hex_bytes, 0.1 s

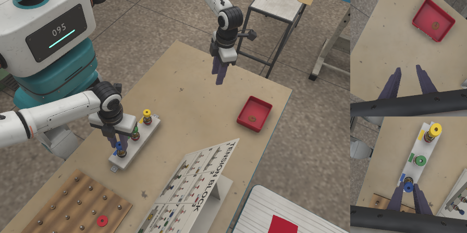R -157 823 443, 0 100 0, 96 0 -27, 26. L 187 786 724, 0 100 0, 21 0 -98, 44. Base. Camera 915, 3 83 56, 100 -3 0

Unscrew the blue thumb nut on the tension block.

8008008007FF800584E26800800800800800800A83800800800
